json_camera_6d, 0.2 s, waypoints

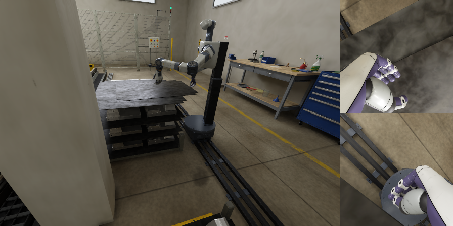R 298 -394 2087, -53 83 15, 72 34 61, 0, tips 13 49 122, 22 51 125, 4 51 124, -12 51 122, -28 53 109. L -162 -343 1496, -44 20 88, -27 -96 9, 38, tips 15 -21 125, 21 -74 125, 4 -74 126, -12 -74 122, -28 -76 109. Base. Camera 1315, 4 -88 -47
{"right": {"position": [0.298, -0.394, 2.087], "rotation": [-0.453, -0.431, 0.781, 0.719, 0.342, 0.605], "gripper": 0.000, "thumb": [0.013, 0.049, 0.122], "index": [0.022, 0.051, 0.125], "middle": [0.004, 0.051, 0.124], "ring": [-0.012, 0.051, 0.122], "little": [-0.028, 0.053, 0.109]}, "left": {"position": [-0.162, -0.343, 1.496], "rotation": [-0.857, 0.200, -0.475, -0.272, -0.958, 0.088], "gripper": 0.038, "thumb": [0.015, -0.021, 0.125], "index": [0.021, -0.074, 0.125], "middle": [0.004, -0.074, 0.126], "ring": [-0.012, -0.074, 0.122], "little": [-0.028, -0.076, 0.109]}, "base": [0.000, 0.000, 0.000]}

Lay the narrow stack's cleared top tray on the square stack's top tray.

{"right": {"position": [0.291, -0.393, 2.084], "rotation": [-0.457, -0.429, 0.779, 0.717, 0.341, 0.608], "gripper": 0.001, "thumb": [0.020, 0.077, 0.105], "index": [0.019, 0.031, 0.116], "middle": [0.005, 0.043, 0.120], "ring": [-0.012, 0.051, 0.122], "little": [-0.028, 0.053, 0.109]}, "left": {"position": [-0.162, -0.343, 1.496], "rotation": [-0.857, 0.200, -0.475, -0.272, -0.958, 0.088], "gripper": 0.038, "thumb": [0.015, -0.020, 0.125], "index": [0.021, -0.074, 0.125], "middle": [0.004, -0.074, 0.125], "ring": [-0.012, -0.075, 0.121], "little": [-0.028, -0.076, 0.109]}, "base": [0.000, 0.000, 0.000]}
